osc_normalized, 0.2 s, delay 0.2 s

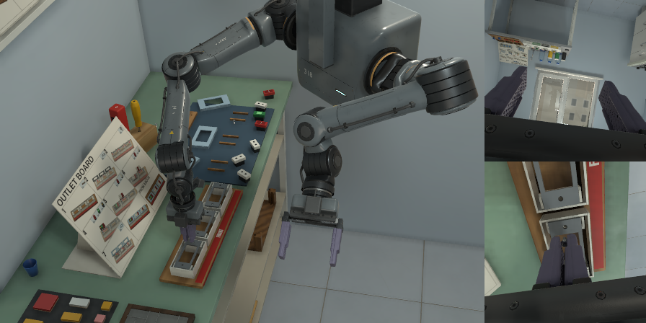R 526 -81 89, 0 0 -100, -64 77 0, 8. L 511 431 420, 66 56 -50, -64 77 0, 94. Base. Camera 1098 1145 1403, -42 -66 -62, -81 58 -7

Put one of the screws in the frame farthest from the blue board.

[0.126, 0.110, -0.029, 0.000, 0.000, 0.000, 1.00, 0.000, 0.000, 0.000, 0.000, 0.000, 0.000, -1.00, 0.000, 0.000, 0.000]
